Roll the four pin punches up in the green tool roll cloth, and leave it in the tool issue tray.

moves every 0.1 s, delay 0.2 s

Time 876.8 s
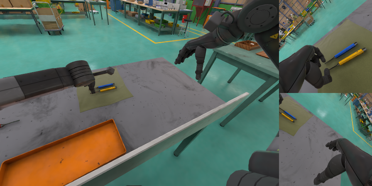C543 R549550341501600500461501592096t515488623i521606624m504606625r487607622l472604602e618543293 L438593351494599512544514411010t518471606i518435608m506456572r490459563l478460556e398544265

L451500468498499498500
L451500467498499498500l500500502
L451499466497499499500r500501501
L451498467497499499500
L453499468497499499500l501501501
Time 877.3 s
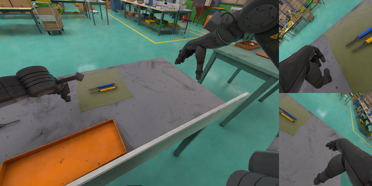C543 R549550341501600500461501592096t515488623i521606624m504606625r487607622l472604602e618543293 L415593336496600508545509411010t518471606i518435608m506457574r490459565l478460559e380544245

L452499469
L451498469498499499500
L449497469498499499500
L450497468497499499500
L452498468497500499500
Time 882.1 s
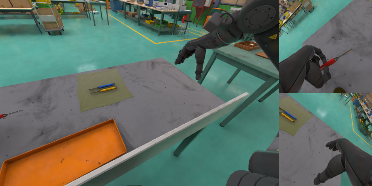C543 R549550342501600500461501592096t515488623i521606624m504606625r487607622l472604602e619543293 L371594306499600501548501412001t519465605i520443608m506455563r490457556l478458551e368548206

L550497528503501502500e507495539
L550498526503501501500e509496540
L551498526503501501500
L550498527502501501500
L550498527502501501500
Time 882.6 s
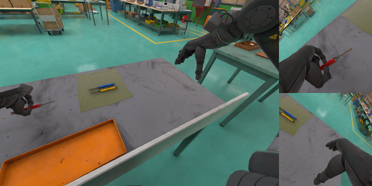C543 R549550342501600500461501592096t515488623i521606624m504606625r487607622l472604602e619543293 L395593320497600505546506412001t519465605i520443608m506455563r490457556l478458551e371545225

L549499527503501501500
L549499525503501501500
L549498525503501501500
L550497526503501501500
L550498527503501501500
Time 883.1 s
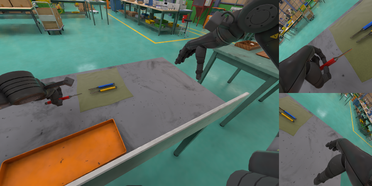C543 R549550341501600500461501592096t515488623i521606624m504606625r487607622l472604602e618543293 L419593334495599509545510411001t519465605i520443608m506455563r490457556l478458551e381544246

L549497527503501501500
L547498526503501502500
L543503524
L539511522502501501500
L532518518
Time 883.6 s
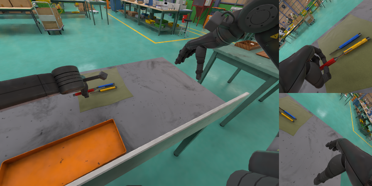C543 R549550341501600500461501592096t515488623i521606624m504606625r487607622l472604602e618543293 L442593347493599513543515411001t519465605i520443608m506455563r490457556l478458551e397545265

L525522513502501500500t502488495
L515520506
L508517502
L502508500
L500503499
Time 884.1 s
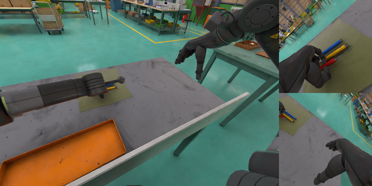C543 R549550341501600500461501592096t515488623i521606624m504606625r487607622l472604602e618543292 L453603353492599515542516411001t519465606i520443608m506455562r490457556l478458551e407550272

hold
hold
L499501499t501490496i500511494
L499500499t501497499i500504498
L499497499t500501500i501500500
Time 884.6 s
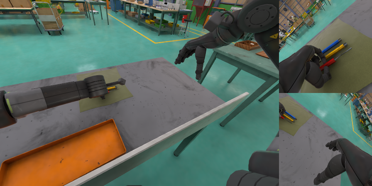C543 R549550341501600500461501592096t515488623i521606624m504606625r487607622l472604602e618543293 L453603354493599515542517411002t519465606i519443608m506455562r490457556l478458551e407551272

L499492498i502499500
L497483495t500502500i501498500
L493475491499501500500t500503500i500498499
L482473478t500505501i500494499m500501502r500501501l500501501
L471478464498502500500t499503500i499494500m500501505r500502504l500500503
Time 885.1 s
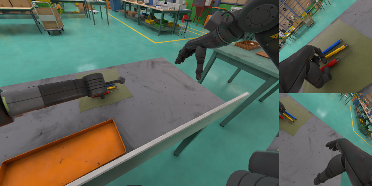C543 R549550341501600500461501592096t515488623i521606624m504606625r487607622l472604602e618543293 L452599352493599515542516411006t520468606i520441608m506455562r490457556l478458551e405548271

L465488454498503499500t498501500i498496500m500500506l500501504
L465494452497504499500m500500506r500501507l501502506
L466500452497504499500m500500506
L465500452497504499500i499500500m500501505r500500504l500500502
L463500451497504499500r500500502l500500502e464496448
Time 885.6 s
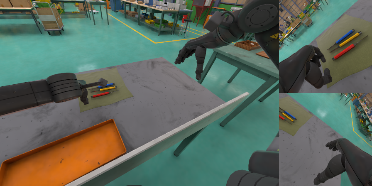C543 R549550341501600500461501592096t515488623i521606624m504606625r487607622l472604602e618543293 L438593333494599512538513408011t518471607i518435608m506456571r490460563l479460557e387544255

L462499450497503499500e467497444
L463499449497503499500m500500501r500500501
L463500449497503499500l501501501
L463499452497504499500
L462500454497504499500
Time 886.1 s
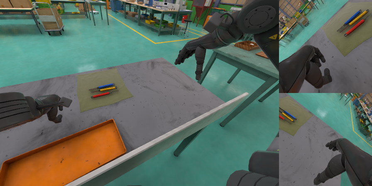C543 R549550342501600500461501592096t515488623i521606624m504606625r487607622l472604602e618543293 L420594309496600508533509406010t518471607i518435608m506457574r490459566l479461559e372544227

L463499453497504499500
L464499453497503499500
L463499451497503499500
L463499452497503499500
L463500452497504500500
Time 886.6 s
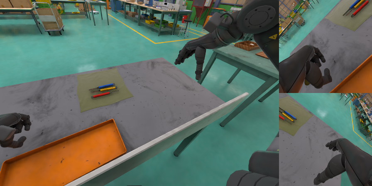C543 R549550342501600500461501592096t515488623i521606624m504606625r487607622l472604602e619543293 L402594286498600504527504404010t518471607i518435608m506457574r490460566l479461560e368549193

L463501452498504500500
L464506453498504499500e523514439
L466511455498503499500e526515447
L472515463498502499500e523513460
L481515474498502500500
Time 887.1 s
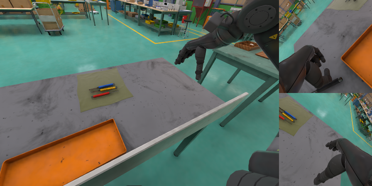C543 R549550342501600500461500592096t515488623i521606624m504606625r487607622l472604602e618543293 L385595263500600501521501402010t518471607i518435608m506457574r490460566l479461560e378555162

L490511486
hold
hold
hold
hold
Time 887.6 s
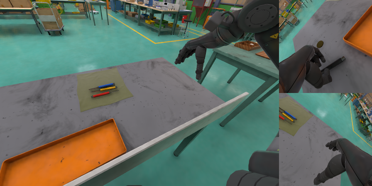C543 R549550342501600500461500592096t515488623i521606624m504606625r487607622l472604602e618543293 L380600256500600499519499402010t518471607i518435608m506457574r490460566l479461560e383557155

hold
L499500500
L499500501
hold
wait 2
L501504497500499500500t499497500i500503500
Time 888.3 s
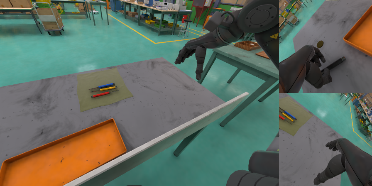C543 R549550342501600500461500592096t515488623i521606624m504606625r487607622l472604602e619543293 L380600256500600499519499402010t518471607i518435608m506457574r490460566l479461560e382557155

L502508495500498500500t500495500i501505500
L502511494i501505500
L501511497i500505500
Li500505500
L500503500t500501500i500501500
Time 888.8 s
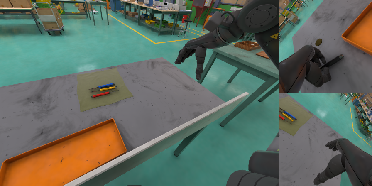C543 R549550342501600500461500592096t515488623i521606624m504606625r487607622l472604602e618543293 L380604254500600499521499402003t518466607i518440608m506457574r490460566l479461560e384557153

Lt500498497i501505497m500500499r500500499l500500499
Lt501492495i502509494m500500497r500500497l500500497
Lt501488493i502512492
Li502511493m500500497r500500497l501500497
Lt501487495i502512494m500500497r500500497l501499497
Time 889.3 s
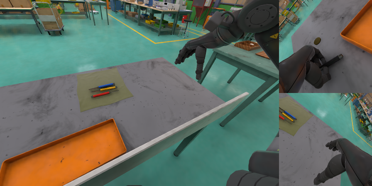C543 R549550342501600500461500592096t515488623i521606624m504606625r487607622l472604602e619543293 L380605254500600499521499402001t518466605i518443607m507456572r490460563l479461557e384557153

L500497500t501488495m500500497
L500488500m500500497r500500497l500500498
L500477500i503513492m500500497l500500498
L501471501m500500497r500499497l500500498
L501472501
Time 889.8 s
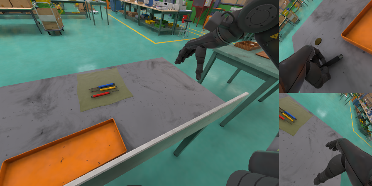C543 R549550342501600500461500592096t515488623i521606624m504606625r487607622l472604602e619543293 L380601254500600499521499402000t518465605i518443608m507456567r490460559l479461554e384557153

L501482501m500500497l500499498
L500492501m500499498r499499498
hold
hold
Lm500499499r500499499l500499500
